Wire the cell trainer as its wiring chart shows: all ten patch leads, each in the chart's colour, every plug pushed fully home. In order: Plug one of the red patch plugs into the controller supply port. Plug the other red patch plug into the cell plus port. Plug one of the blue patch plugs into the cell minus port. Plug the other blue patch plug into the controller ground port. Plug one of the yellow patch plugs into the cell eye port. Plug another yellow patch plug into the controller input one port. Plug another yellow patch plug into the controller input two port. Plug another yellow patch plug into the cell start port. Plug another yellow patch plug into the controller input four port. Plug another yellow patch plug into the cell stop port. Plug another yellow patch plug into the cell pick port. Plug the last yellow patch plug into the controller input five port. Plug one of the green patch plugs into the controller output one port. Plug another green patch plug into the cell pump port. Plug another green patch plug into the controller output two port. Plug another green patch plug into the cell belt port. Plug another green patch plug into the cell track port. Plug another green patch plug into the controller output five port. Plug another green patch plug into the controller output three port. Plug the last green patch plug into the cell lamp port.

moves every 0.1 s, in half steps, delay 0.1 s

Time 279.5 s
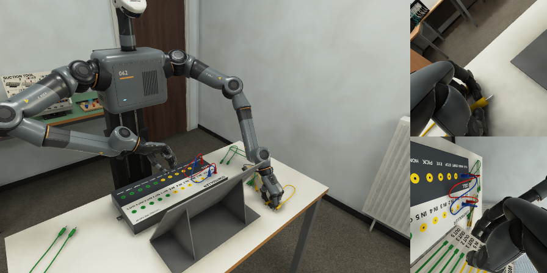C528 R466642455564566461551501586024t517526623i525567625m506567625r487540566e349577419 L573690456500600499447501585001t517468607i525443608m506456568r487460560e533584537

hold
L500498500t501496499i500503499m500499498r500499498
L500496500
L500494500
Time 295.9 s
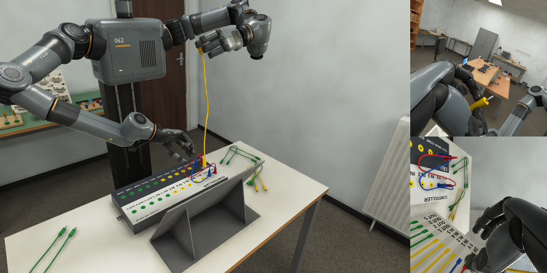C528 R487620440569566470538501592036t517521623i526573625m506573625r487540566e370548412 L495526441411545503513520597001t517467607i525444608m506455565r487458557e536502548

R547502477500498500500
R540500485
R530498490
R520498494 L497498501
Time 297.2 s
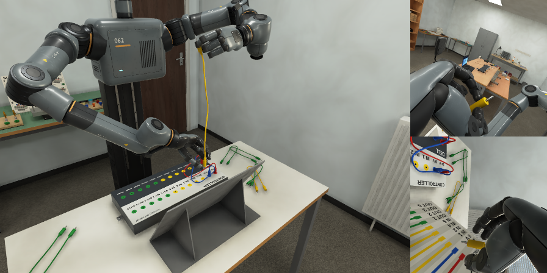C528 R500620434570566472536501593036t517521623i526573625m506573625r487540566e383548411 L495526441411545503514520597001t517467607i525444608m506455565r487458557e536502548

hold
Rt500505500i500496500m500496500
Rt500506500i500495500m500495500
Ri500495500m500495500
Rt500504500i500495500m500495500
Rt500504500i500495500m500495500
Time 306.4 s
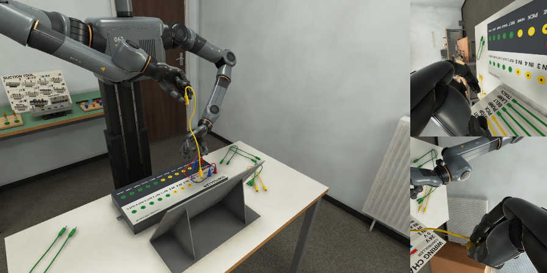C528 R484566447564566461551501586005t517534624i524555625m506556625r486542557e365501414 L493639470518567428597499523023t517481607i526426609m506456575r487460567e526560579

hold
hold
hold
hold
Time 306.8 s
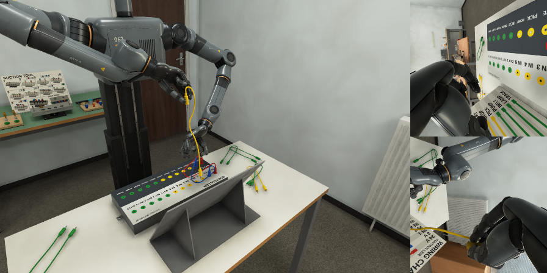C528 R484566447564566461551501586005t517534624i524555625m506556625r486542557e365501414 L493640470518567428597499523023t517481607i526426609m506456575r487460567e526560579

hold
Lt500501501
Lt500503505i500496506m500500506
Lt500511513i501485514m500497523
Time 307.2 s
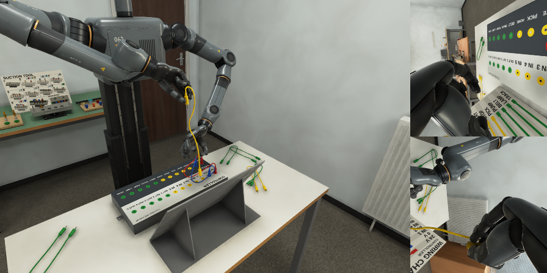C528 R484566447564566461551501586005t517534624i524555625m506556625r486542557e365501414 L493640470518567428597499523024t517481608i526426610m506456575r487460567e526560579

Lt500523515i502475514m500468544
Lt500526509i502477507m500442541
Lt500519502m500443524
Li501493499m500469505
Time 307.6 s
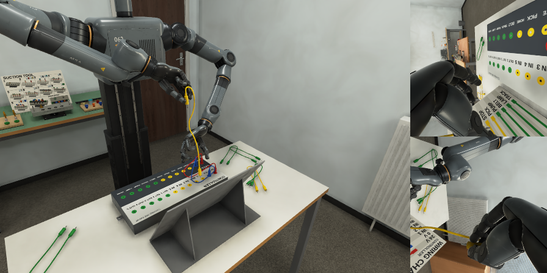C528 R484566447564566461551501586005t517534624i524555625m506556625r486542557e365501414 L493640470518567428597499523083t517506623i529398625m506416624r487460567e526560579

Lt500504499m500487499
hold
hold
hold
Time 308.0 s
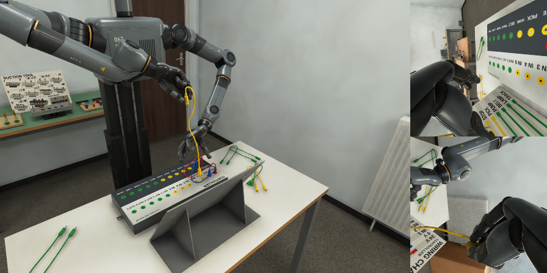C528 R484566447564566461551501586005t517534624i524555625m506556625r486542557e365501414 L493640470518567428597499523096t517512622i529395624m506394624r487460567e526560579

hold
hold
hold
L503502488t500496501i500505501m500506500
L505504473499500497500t500490502i499510501m500511501
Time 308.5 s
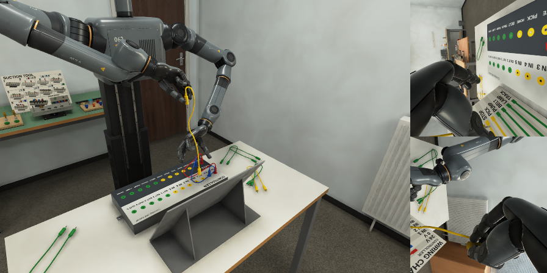C528 R484566447564566461551501586005t517534624i524555625m506556625r486542557e365501414 L493640470518567428597499523096t517512622i529395624m506393624r487460567e526560579

L506504459501500494500t500490501i499510500m500513500
L510504452502500492500t500488500i499508499m500512500
L510502450501500494500t500489500i499507499m500511500
L510500452500500496500t500488500i499511500m500512500
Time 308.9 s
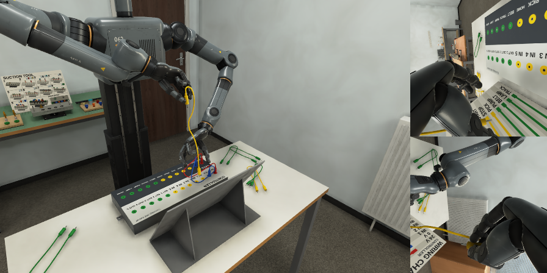C528 R484566447564566461551501586005t517534624i524555625m506556625r486542557e365501414 L495641462520567429597495523077t517501624i528408625m506407625r487460567e529561571

L507498458t500486500i499511500m500512500
L506498464t500488500i499511500m500512500
L507498474t500490500i499506500m500505500
L504498482t500498500i500505500m500505500
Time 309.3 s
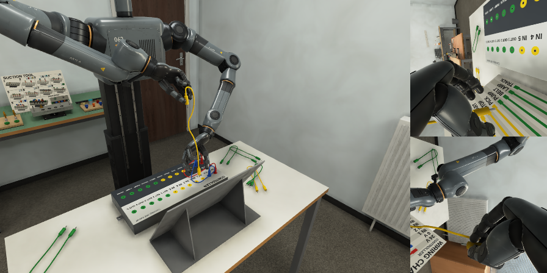C528 R484566447564566461551501586005t517534624i524555625m506556625r486542557e365501414 L497641452521567429597493523047t517485624i526421625m506422625r487460567e530561562

L502498489t500498500i500504500
Lt500500499i500502500m500502500
Lt500494499i500504499m500503499r500500498
Lt499500500i500501500m500501500r500500501
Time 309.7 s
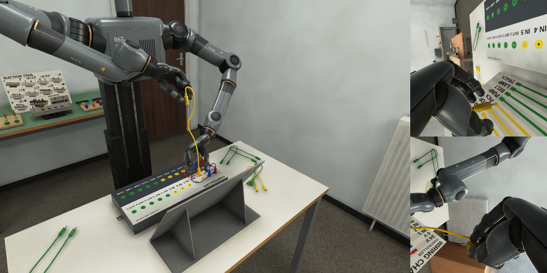C528 R484566447564566461551501586005t517534624i524555625m506556625r486542557e365501414 L498640450521567429597493523038t517481624i526426625m506426625r487460567e531561559

Lt500497500i500503500m500502500r500500499
Lt500501500i500499500m500499500r500500501
Lm500499500
hold
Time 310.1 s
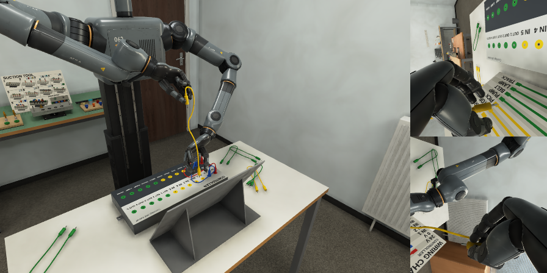C528 R484566447564566461551501586005t517534624i524555625m506556625r486542557e365501414 L498640450521567429597493523034t517479623i526428625m506428624r487460566e531561559

hold
hold
Lt500498500i500503500m500503500
Lt500496500i500504500m500505500
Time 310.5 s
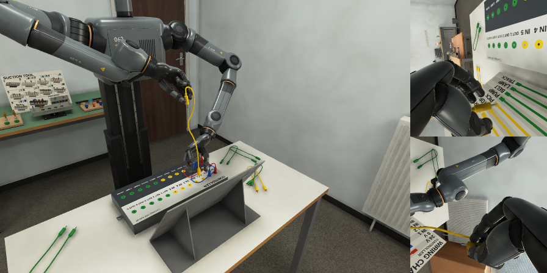C528 R484566447564566461551501586005t517534624i524555625m506556625r486542557e365501414 L498640450521567429597493523036t517479623i526427624m506427624r487460567e531561559

Li500504500
Lt500497500i500504500m500505500
Lt500497500i500504500m500505500
Li500504500m500505500
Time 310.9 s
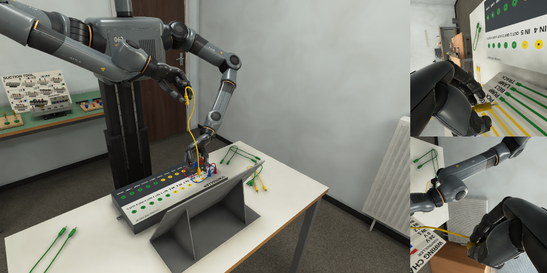C528 R484566447564566461551501586005t517534624i524555625m506556625r486542557e365501414 L498640450521567429597493523028t517476623i526431624m506432624r487460567e531561559

Lt500497500i500504500m500505500
Lt500497500i500504500m500505500
Lt500497500i500504500m500505500
Lt500497500i500504500m500505500
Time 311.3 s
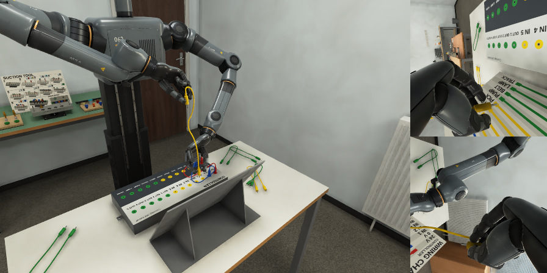C528 R484566447564566461551501586005t517534624i524555625m506556625r486542557e365501414 L498640450521567429597493523018t517473623i525437624m506439625r487460567e531561559

Lt500497500i500504500m500505500
Lt500497500i500505500m500505500
Lt500496500i500505500m500505500
Lt500501500i500505500m500501500
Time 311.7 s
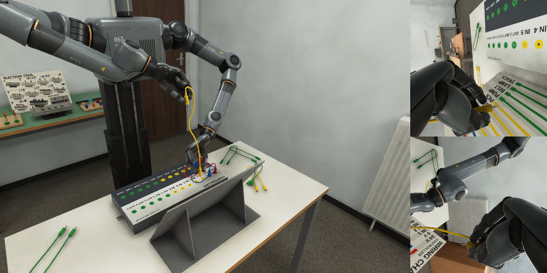C528 R484566447564566461551501586005t517534624i524555625m506556625r486542557e365501414 L498640450521567429597493523010t517470623i525442625m506444625r487460567e531561559

Li500505500
Li499506500m500499499
Lt500497500i500501499m500502499
Lt500492499i500502499m500504499r500500499
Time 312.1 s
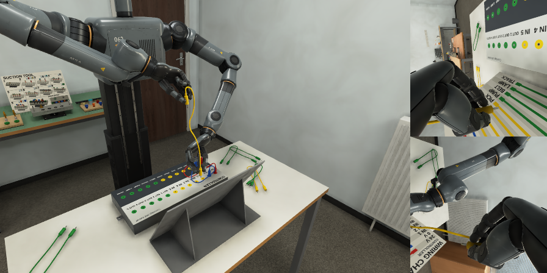C528 R484566447564566461551501586005t517534624i524555625m506556625r486542557e365501414 L498640450521567429597493523009t517471623i524447625m506445625r487460567e531561559

Lr500500497
Li500502499m500504499
Lt501492498i500504499m500505498r500500497
Lm500506498r500500497
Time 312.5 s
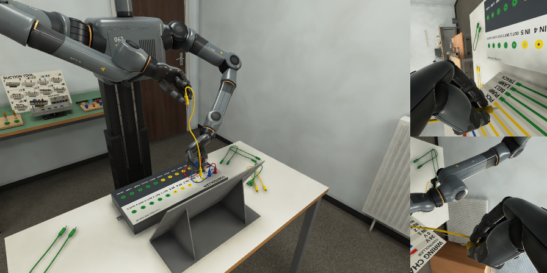C528 R484566447564566461551501586005t517534624i524555625m506556625r486542557e365501414 L498640450521567429597493523006t517469624i524447625m506446625r487460564e531561559

Lr500500497
Lt500492498r500500497
hold
R501502503 L502500504
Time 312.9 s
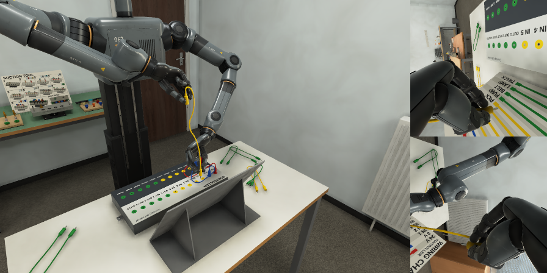C528 R484566447564566461551501586005t517534624i524555625m506556625r486542557e365501414 L498640450521567429597493523005t517469624i524448625m506447625r487460561e531561559

R504512509502500501500 L510500513i500503499r500499498
R509524515502498504500 L518500525
R517536522502496504500 L526500537499500502500
R521544527502496504500 L531498545
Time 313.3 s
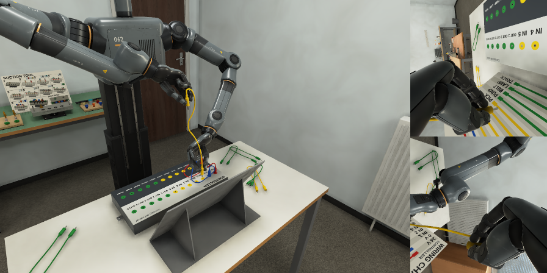C528 R485569449564567462551501586005t517534624i524555625m506556625r486542557e368503413 L499640453521567429597493523005t517469624i524448625m506447625r487459558e531560562

R520548529503496507500 L531496549501500503500
R517548529503496507500 L529494548
R514548527503498507500 L526494549499500502500e499480544
R512548526504498505500 L525496551499500502500
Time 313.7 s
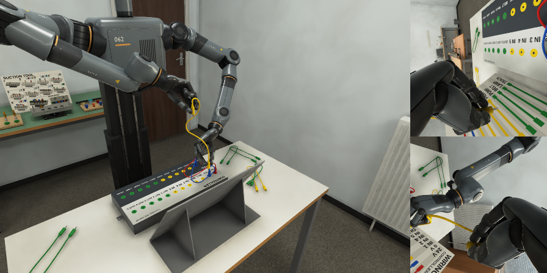C528 R489578454562570465548501587005t517534624i524555625m506556625r486542557e378510410 L505640462520567429597495523005t517469624i524448625m506447625r487459558e530557572

R512548526504496505500 L525494551499500502500
R513550524503496507500 L522494551501500503500
R513552524503496507500e543528498 L522494551500500504500
R512552522503496507500 L522492551
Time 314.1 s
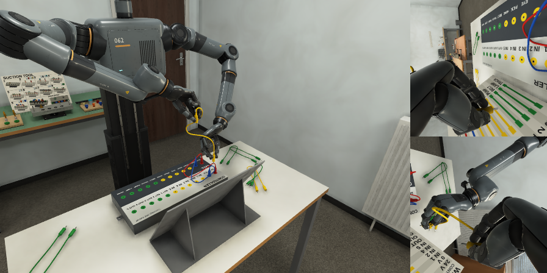C528 R492588460560574468546501589005t517534624i524555625m506556625r486542557e387518409 L511638473519567429597496523005t517469624i524448625m506447625r487459558e529552582

R511552523504496505500 L521494553499500502500
R510554525504496505500 L518494555
R510552522501496503500 L513494555
R508552521500496500500 L511494554500498500500
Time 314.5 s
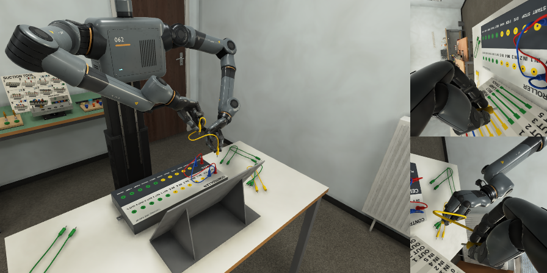C528 R495602466557578472543501590005t517534624i524555625m506556625r486542557e395525409 L516637486518567428597499523005t517469624i524448625m506447625r487459558e526547590

R507552523 L511494554
R507554523500496500500 L510494556
R507554523 L509494555500498500500
R508552521500496500500 L507494554
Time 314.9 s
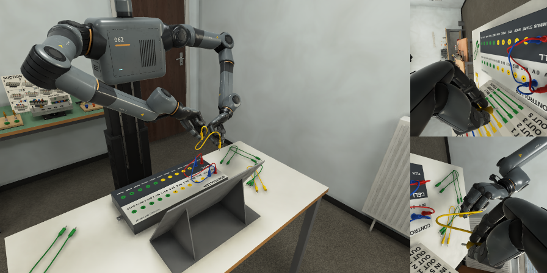C528 R497614471557578474541501591005t517534624i524555625m506556625r486542557e399537411 L518635498518567428597499524005t517469624i524448625m506447625r487459558e523540597

R506554520 L508494556500498500500
R505556519501496498500 L507494558
R503556518 L503494556t500491498i500503499r500499500
R503556518500496500500 L500494554500498500500
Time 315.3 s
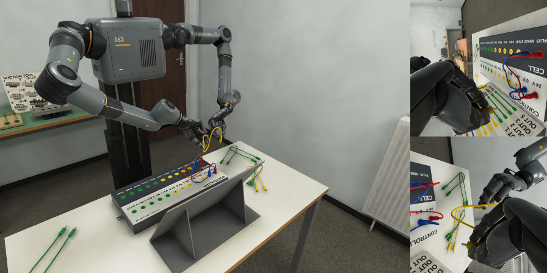C528 R498626475558578475539501592005t517534624i524555625m506556625r486542557e401549414 L520634510519567429597499525005t517469624i524449625m506447625r487459558e520532602

R502558515 L499492547m500506498r500499499
R503558514500498500500 L500494538t500490497i500504498m500506497
R502558513500496500500 L501496529
R501558510 L499496521
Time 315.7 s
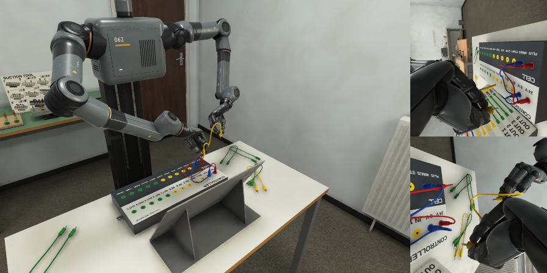C528 R499638479558578476537501593005t517534624i524555625m506556625r486542557e402560419 L520633521520568429597499526004t517468624i524449624m506447626r487458557e519524603

R500558507
R499560506
R498560508
R499556506
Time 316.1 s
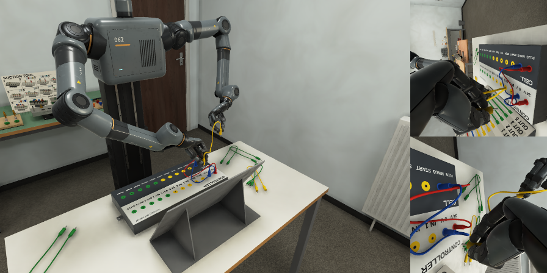C528 R499651481558578477535501594005t517534624i524555625m506556625r486542557e400571426 L520632523520567429597499526004t517468624i524449624m506447626r486458557e519522603

R499550506
R498544503
R499532502
R499520502
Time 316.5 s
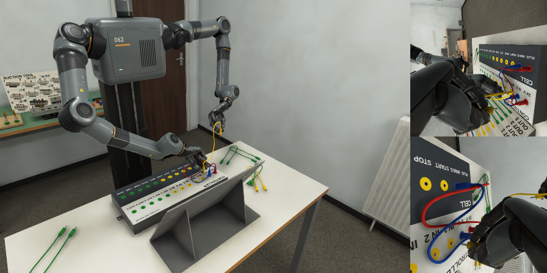C528 R499663482558578477535501594005t517534624i524555625m506556625r486542557e398580433 L520632523520568429597499526004t517468624i524449624m506447626r486458557e519522603

R500510500
hold
hold
hold
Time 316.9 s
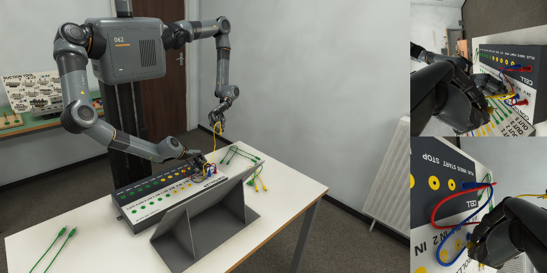C528 R499666482558578477535501594005t517534624i524555625m506556625r486542557e398582435 L520632523520568429597499526004t517468624i524449624m506447626r486458557e519522603

R498500499 L499500502
hold
R497500498501500498500 L500500500
hold
R497500498502502501500
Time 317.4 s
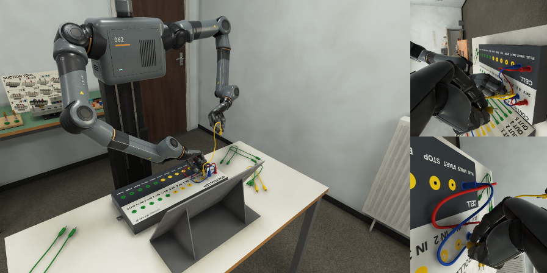C528 R499666482559578477536500593005t517534624i524555625m506556625r486542557e397582435 L520632523520567429597499526004t517468624i524449624m506447626r486458557e519522603

R499500497
hold
hold
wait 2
R499502502
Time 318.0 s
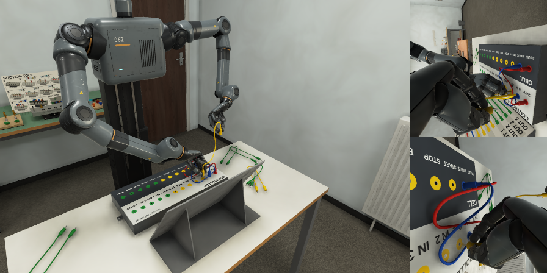C528 R498666481558578477536500593005t517534624i524555625m506556625r486542557e397582435 L520632523520568429597499526004t517468624i524449624m506447626r486458557e519522603

hold
R500504500
R500504500
R500504500
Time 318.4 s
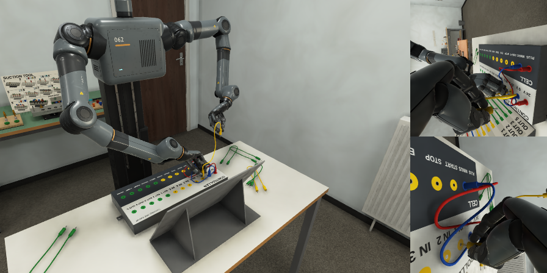C528 R498667482558578477536500593005t517534624i524555625m506556625r486542557e397583436 L520632523520568429597499526004t517468624i524449624m506447626r486458557e519522603

R500504500
R500504500
R500504500
R500506500
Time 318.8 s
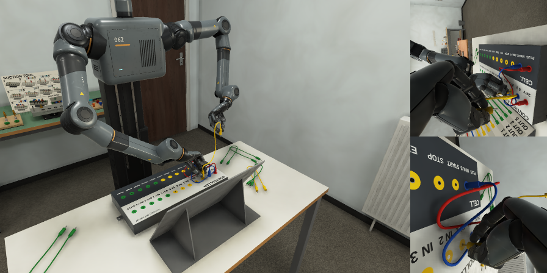C528 R498667482558578477536500593005t517534624i524555624m506556625r486542557e397583437 L520632523520568429597499526004t517468624i524449624m506447626r486458557e519522603

hold
hold
Rt501511497i500495499m500494497r500501499
hold
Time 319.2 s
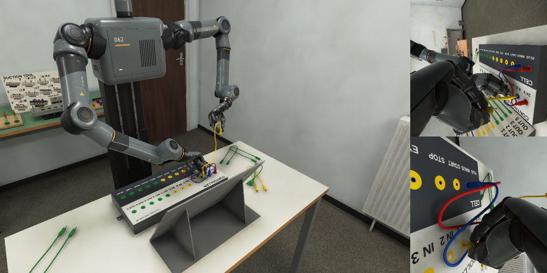C528 R498668482558578477536500593004t517534624i524554624m506556625r486542557e397584437 L520632523520568429597499526004t517468624i524449624m506447626r486458557e519522603

Rt501514496i500494498m500493497
Rt502522492i499490496m500489494r500499501
Rt503527489i499487494m500486493
Rt503527489
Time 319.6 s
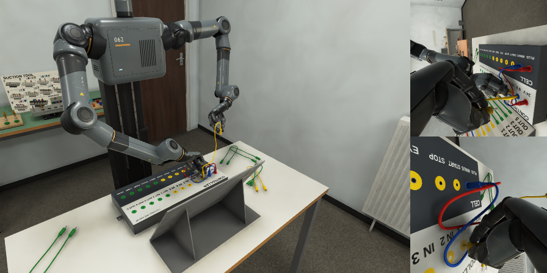C528 R498668482558578477536500593003t517535624i524553625m506556625r486543557e396584437 L520632523520567429597499526003t517468624i524449624m506447626r486458557e519522603

hold
R501504498r500501499
R503506499
R503508499
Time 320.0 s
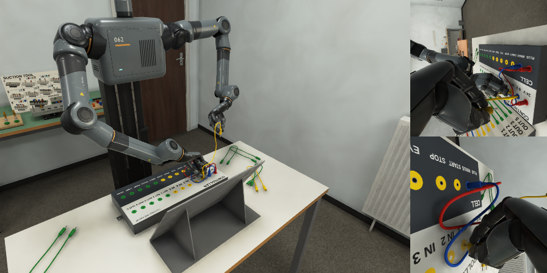C528 R498668482558578478536500593002t516535624i524552624m506556625r486543557e396584437 L520632523520567429597499526003t517468624i524449624m506447626r486458557e519522603

R501508498
R500508500
R501510498
R501510498
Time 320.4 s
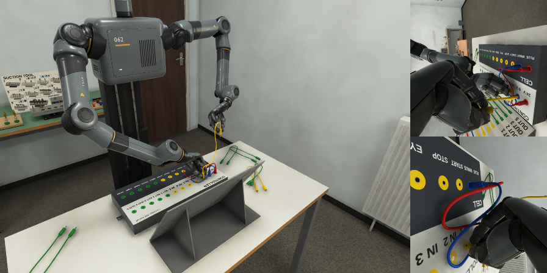C528 R498669482558578477536500593002t516535624i524552624m506556625r486543556e396585438 L520632523520567429597499526003t517468624i524449624m506447626r486458557e519522603

R501512498
R501514498
R501514498
R501512498
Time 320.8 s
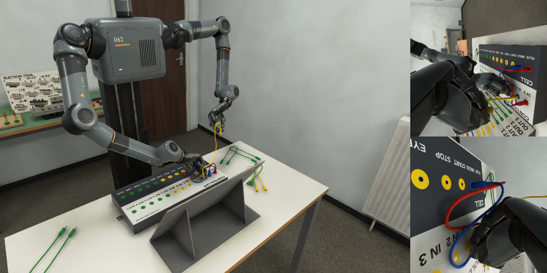C528 R498670482558578477536500593002t516535623i524552624m506556625r486543556e396585439 L520632524520567429597499526003t517468624i524449624m506447626r486458557e519522603

R501512498
R501512498500500500500
hold
hold
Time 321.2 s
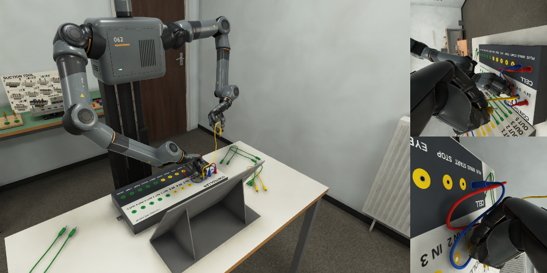C528 R498671482559578478536500593002t515535624i524551623m506556625r486543556e396586440 L520632523520567429597499526003t517468624i524449624m506447626r486458557e519522603

R501510498
R501508498
R501504498
R501502498
hold
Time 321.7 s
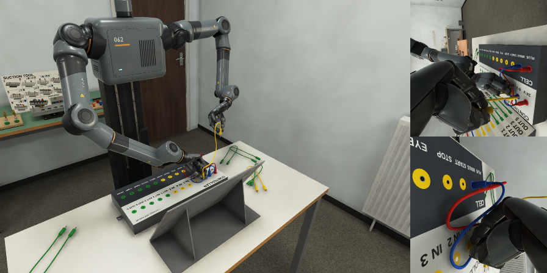C528 R498671482559578477536500593002t516535624i524551623m506556625r486543556e396586440 L520632523520567429597499526003t517468624i524449624m506447626r486458557e519522603

R501500498
Rt503519493i500496498m500492495r500499502
Rt502503498i501507500m500503498r500497506
Rt501492500i501514501m500510499r500499506
Rt501490500i501513501m500510499r500498507
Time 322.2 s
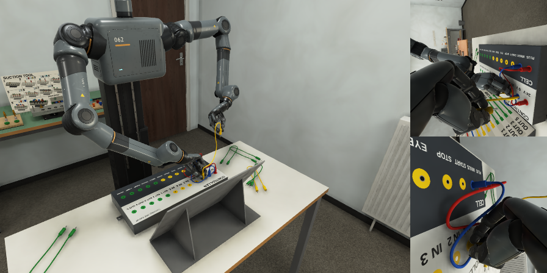C528 R498671481558578477536500593004t516536623i524554624m506558625r487542559e396586439 L520632523520567429597499526003t517468624i524449624m506447626r486458557e519522603

Rt500489501i501513501m500509500r500499505
R501502503t500496500i501510501m500503500r500499504
Ri501508501
Rt500501500i501507501
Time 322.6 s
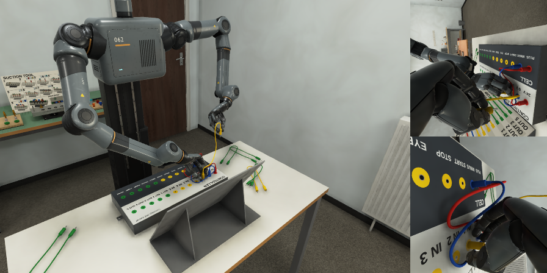C528 R498670481559578477536500593025t517525624i525566624m506568624r487540566e396586439 L520632523520568429597499526003t517468624i524449624m506447626r486458557e519522603

hold
hold
R487492506i500504501r500501501
R472478511i500503501
R464462513i500499500
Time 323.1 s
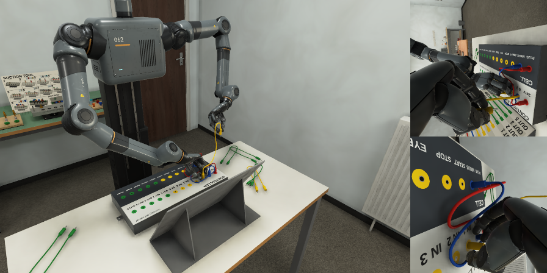C528 R497670482559578478536500593027t517526624i526572625m506567624r487540567e395585439 L520632523520568429597499526003t517468624i524449624m506447626r486458557e519522603

R464450513i500496500r500500499
R469440512i500495500
R477434511
R480436506501500498500e497458458
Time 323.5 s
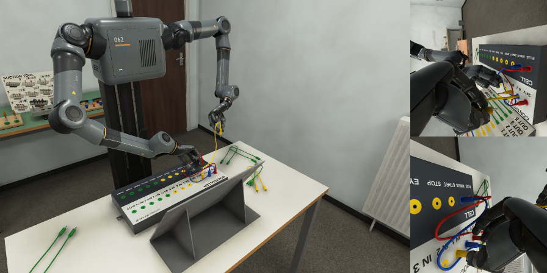C528 R490659485559578477536500593025t517526624i526569625m506567624r487541567e390580431 L520632523520567429597499526003t517468624i524449624m506447626r486458557e519522603

R479438499499500497500
R475442483496500495500
R471448471495498492500 L496500500
R467454461496498491500 L485500498500498500500
